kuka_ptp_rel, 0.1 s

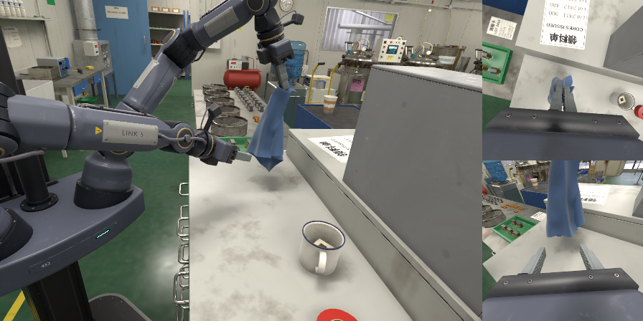R joints -25 62 42 84 -63 7 13, 398 360 146, 14 90 -42, 99 -15 0, 68. L joints 67 23 88 62 -67 101 -132, 446 501 325, 23 33 -92, 82 -57 0, 3. Torso joints 576. Camera 790 -213 456, -50 75 -43, 82 57 6

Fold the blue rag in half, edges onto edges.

R: PTP_REL {A1 3.07, A2 5.51, A3 8.32, A4 -3.77, A5 1.76, A6 6.83, A7 -10.10}
L: GRIP(5.7)
